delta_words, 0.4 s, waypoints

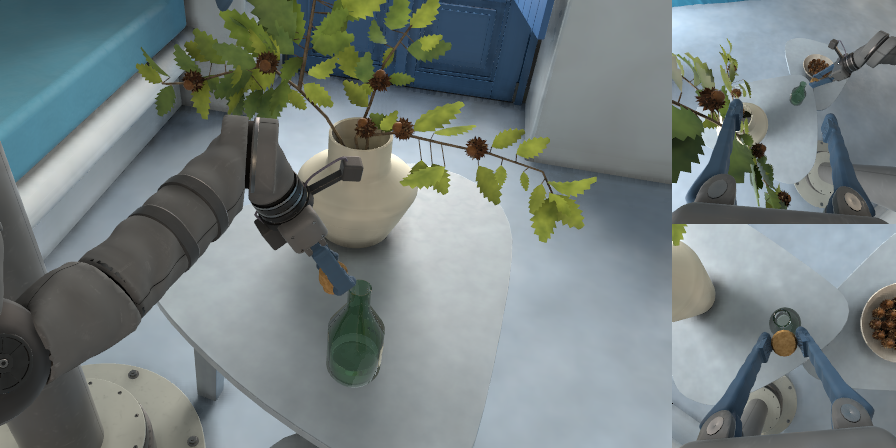R 21 613 629, 41 89 20, 45 0 -89, 38. L -101 342 957, 55 65 -52, -69 0 -72, 124. Camera 1318, 2 64 77, 100 -4 0

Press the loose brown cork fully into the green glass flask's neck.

R right 34 down 8 away 18 ccw 1 close 9 L right 0
